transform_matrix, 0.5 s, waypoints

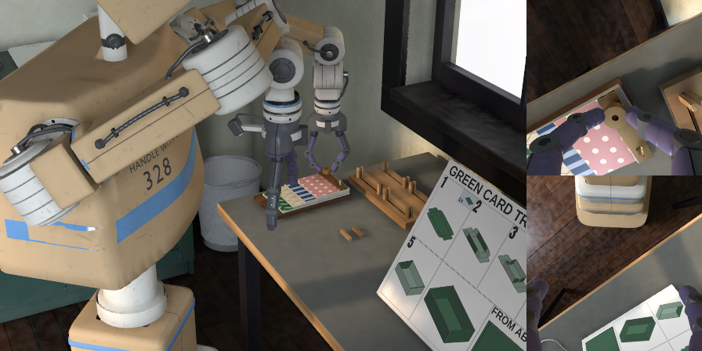R 283 22 313, 0 0 -100, 0 100 0, 126, tips 0 -74 146, 0 74 147. L 233 649 53, -1 0 -100, 97 26 -1, 18, tips 0 18 146, 0 -16 146. Base. Camera 587 -1194 1015, -24 85 -46, 97 26 -2
right matrix: -1.000 0.000 -0.002 0.283 0.000 1.000 -0.002 0.022 0.002 -0.002 -1.000 0.313; gripper: 0.126; thumb: 0.000 -0.074 0.146; index: 0.000 0.074 0.147
left matrix: -0.256 0.967 -0.007 0.233 0.967 0.256 -0.002 0.649 0.000 -0.007 -1.000 0.053; gripper: 0.018; thumb: 0.000 0.018 0.146; index: 0.000 -0.016 0.146
base: 0.000 0.000 0.000

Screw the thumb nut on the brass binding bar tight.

right matrix: -1.000 0.000 -0.001 0.283 0.000 1.000 -0.001 0.022 0.001 -0.001 -1.000 0.313
left matrix: 0.817 0.577 -0.007 0.235 0.577 -0.817 -0.004 0.649 -0.008 -0.001 -1.000 0.052; gripper: 0.003; thumb: 0.000 0.008 0.142; index: 0.000 -0.001 0.140
